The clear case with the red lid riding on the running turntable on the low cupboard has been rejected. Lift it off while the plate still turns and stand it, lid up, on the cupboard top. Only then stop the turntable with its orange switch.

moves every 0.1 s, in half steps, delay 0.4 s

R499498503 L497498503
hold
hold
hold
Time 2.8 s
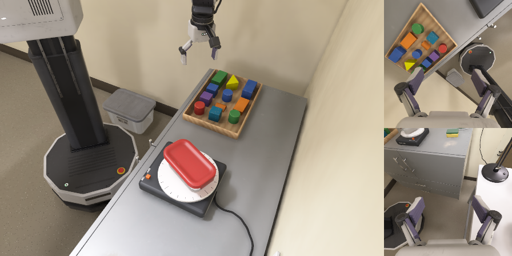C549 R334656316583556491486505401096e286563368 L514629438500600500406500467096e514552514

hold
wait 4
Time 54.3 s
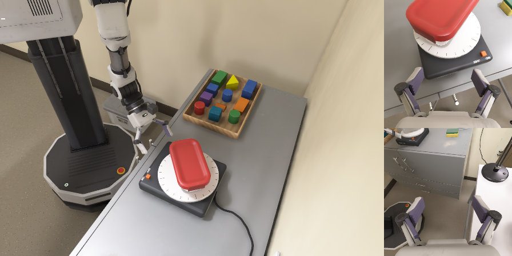C549 R334657316583556491486506401096e286563368 L482678387550571450430500429096e456561412

hold
hold
hold
hold
hold
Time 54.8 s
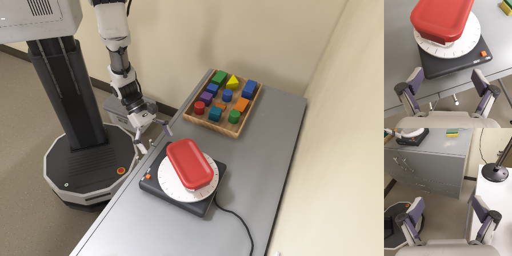C549 R334657316583556491486506401096e286563368 L482678387550571450430500429096e456561412

hold
hold
hold
hold
hold
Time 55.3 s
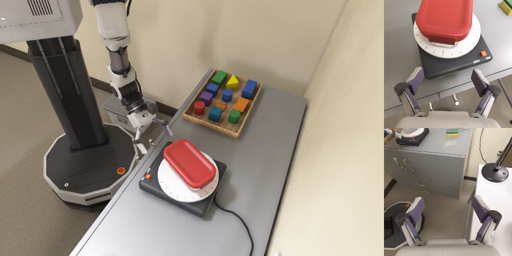C549 R334657316583556491486506401096e286563368 L482678387550571450430500429096e456561412

hold
hold
hold
hold
hold
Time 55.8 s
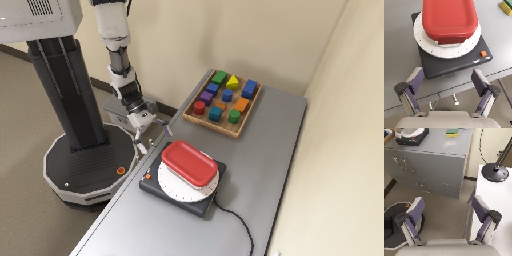C549 R334657316583556491486506401096e286563368 L482678387550571450430500429096e456561412

hold
hold
hold
hold
hold
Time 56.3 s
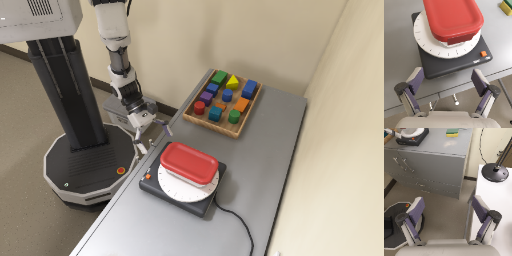C549 R334657316583556491486506401096e286563368 L482678387550571450430500429096e456561412

hold
hold
hold
hold
hold
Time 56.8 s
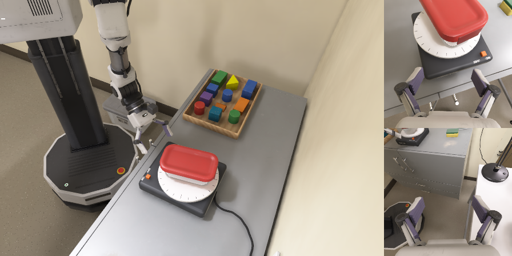C549 R334657316583556491486506401096e286563368 L482678387550571450430500429096e456561412

hold
hold
hold
hold
hold
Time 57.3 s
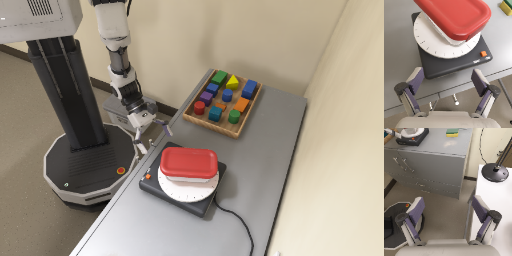C549 R334657316583556491486506401096e286563368 L482678387550571450430500429096e456561412

hold
hold
hold
hold
hold
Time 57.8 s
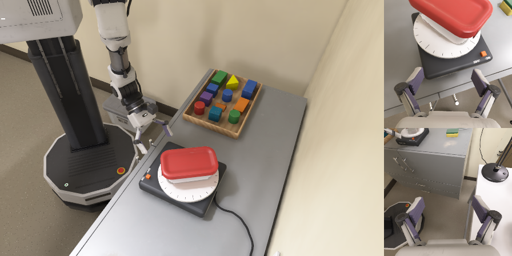C549 R334657316583556491486506401096e286563368 L482678387550571450430500429096e456561412

hold
hold
hold
hold
hold
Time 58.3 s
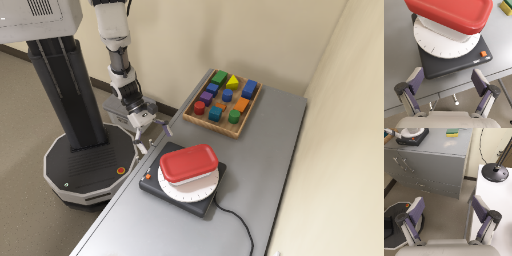C549 R334657316583556491486506401096e286563368 L482678387550571450430500429096e456561412

hold
hold
hold
hold
hold
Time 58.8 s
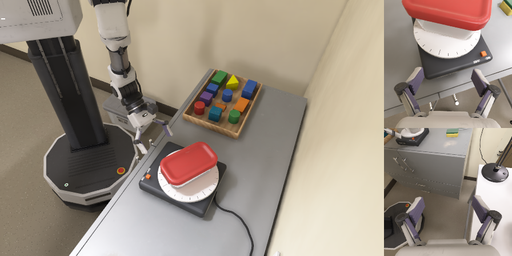C549 R334657316583556491486506401096e286563368 L482678387550571450430500429096e456561412

hold
hold
hold
hold
hold
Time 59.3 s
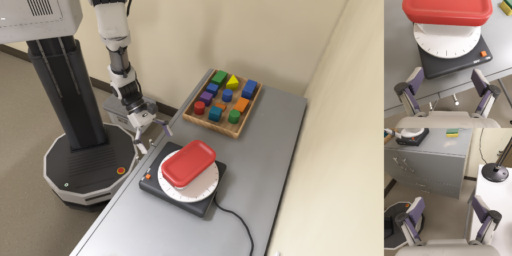C549 R334657316583556491486506401096e286563368 L482678387550571450430500429096e456561412

hold
hold
hold
hold
hold
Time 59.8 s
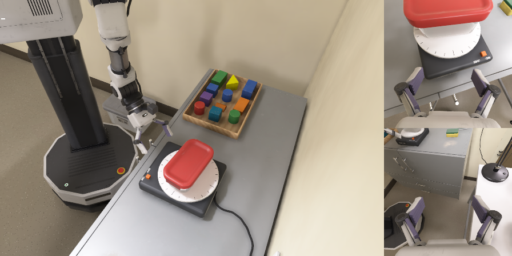C549 R334657316583556491486506401096e286563368 L482678387550571450430500429096e456561412

hold
hold
hold
hold
hold
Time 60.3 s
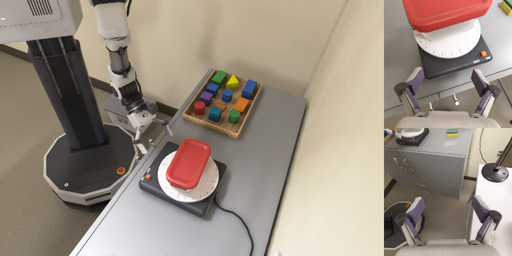C549 R334657316583556491486506401096e286563368 L482678387550571450430500429096e456561412

hold
hold
hold
hold
hold
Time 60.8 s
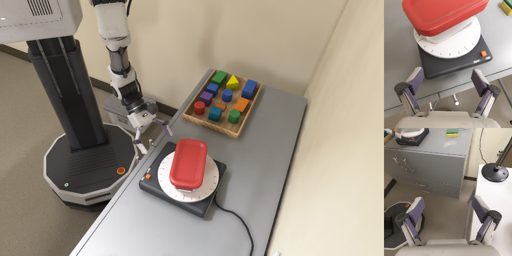C549 R334657316583556491486506401096e286563368 L482678387550571450430500429096e456561412

hold
hold
hold
hold
hold
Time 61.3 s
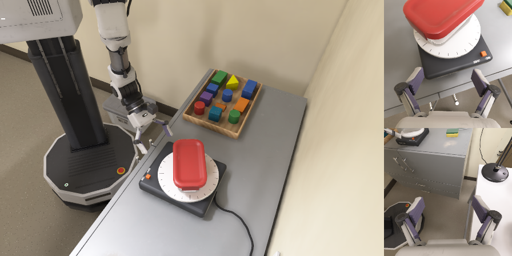C549 R334657316583556491486506401096e286563368 L482678387550571450430500429096e456561412

hold
hold
hold
hold
hold
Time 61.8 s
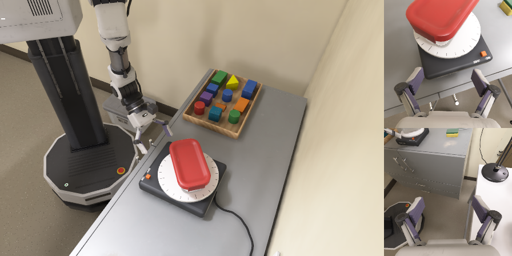C549 R334657316583556491486506401096e286563368 L482678387550571450430500429096e456561412

hold
hold
hold
hold
hold
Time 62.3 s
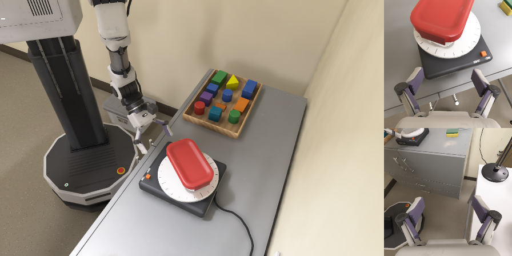C549 R334657316583556491486506401096e286563368 L482678387550571450430500429096e456561412

hold
hold
hold
hold
hold
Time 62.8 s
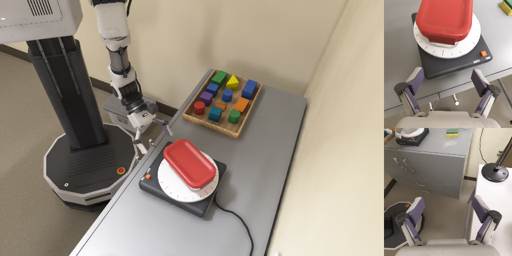C549 R334657316583556491486506401096e286563368 L482678387550571450430500429096e456561412

hold
hold
hold
hold
hold
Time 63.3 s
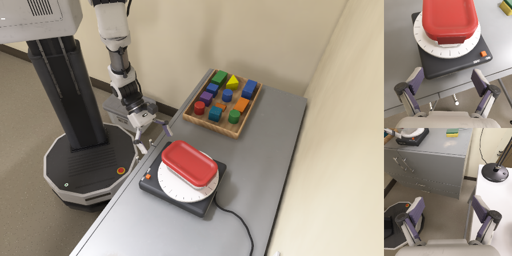C549 R334657316583556491486506401096e286563368 L482678387550571450430500429096e456561412

hold
hold
hold
hold
hold
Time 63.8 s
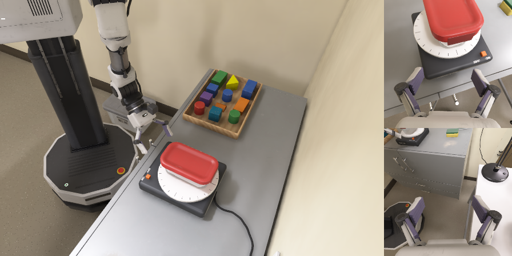C549 R334657316583556491486506401096e286563368 L482678387550571450430500429096e456561412

hold
hold
hold
hold
hold
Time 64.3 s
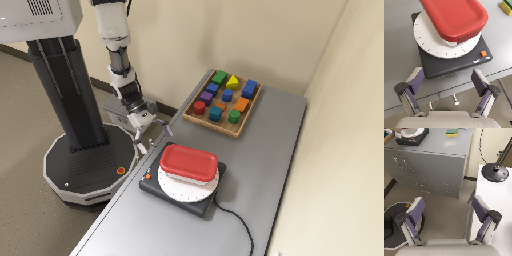C549 R334657316583556491486506401096e286563368 L482678387550571450430500429096e456561412

hold
hold
hold
hold
hold
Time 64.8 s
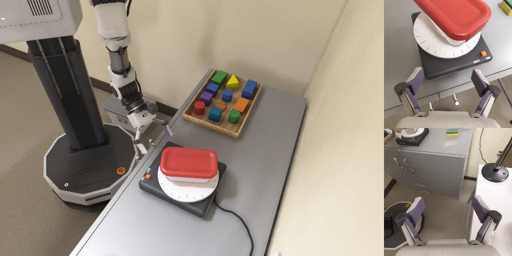C549 R334657316583556491486506401096e286563368 L482678387550571450430500429096e456561412

hold
hold
hold
hold
hold
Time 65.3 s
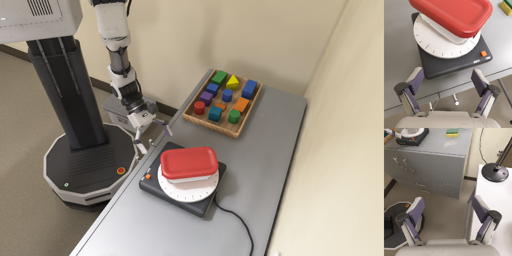C549 R334657316583556491486506401096e286563368 L482678387550571450430500429096e456561412

hold
hold
hold
hold
hold
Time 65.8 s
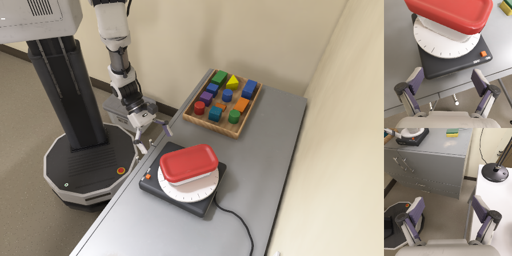C549 R334657316583556491486506401096e286563368 L482678387550571450430500429096e456561412

hold
hold
hold
hold
hold
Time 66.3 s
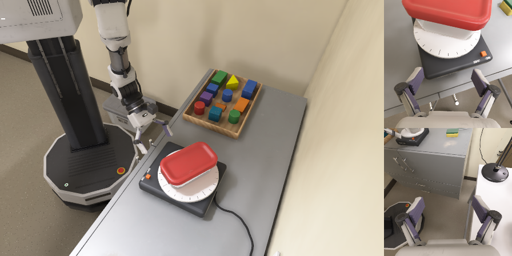C549 R334657316583556491486506401096e286563368 L482678387550571450430500429096e456561412

hold
hold
hold
hold
hold
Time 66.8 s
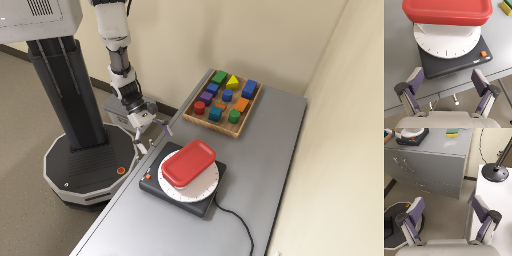C549 R334657316583556491486506401096e286563368 L482678387550571450430500429096e456561412

hold
hold
hold
hold
hold
